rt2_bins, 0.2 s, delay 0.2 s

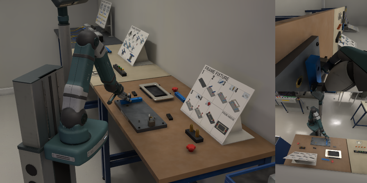R 106 542 45, 55 48 -69, -66 75 0, 8, tips 15 32 124, 15 64 125, 7 45 63. Base. Camera 753 -1079 807, -32 87 -38, 94 34 0

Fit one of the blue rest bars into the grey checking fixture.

0 128 128 127 128 128 128 255 127 111 134 125 143 134 128 128 128 128 128 128
